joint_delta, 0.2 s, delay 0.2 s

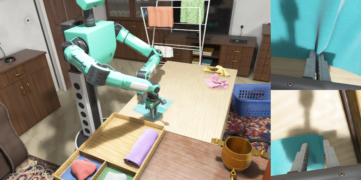R joints 90 31 -120 92 -92 59 -107, 598 -167 815, 1 2 -100, -20 -98 -2, 30. L joints 56 17 -85 103 57 -92 82, 450 -16 794, 0 0 -100, -4 -100 0, 4. Torso joints 663. Base. Camera 1060 -1191 1668, -43 75 -51, 88 46 -7

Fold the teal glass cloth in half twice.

R497431521457517529503516 L499500500499500501499497 B500500500
